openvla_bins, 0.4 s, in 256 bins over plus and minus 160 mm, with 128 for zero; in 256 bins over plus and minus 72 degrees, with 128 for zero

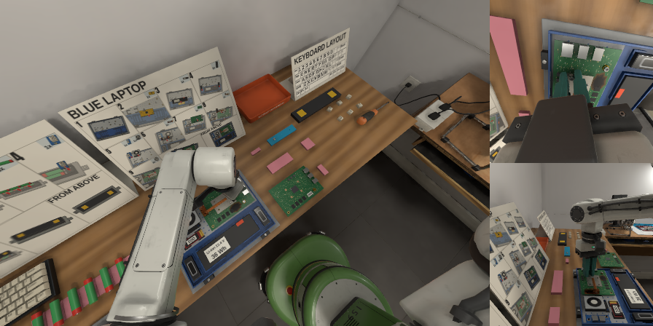R -54 91 530, 0 38 93, 81 54 -22, 12. Base. Head -35 68. Camera 568, 0 -38 -93

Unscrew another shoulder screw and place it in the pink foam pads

128 129 127 128 157 200 34 128 128 128 128 128
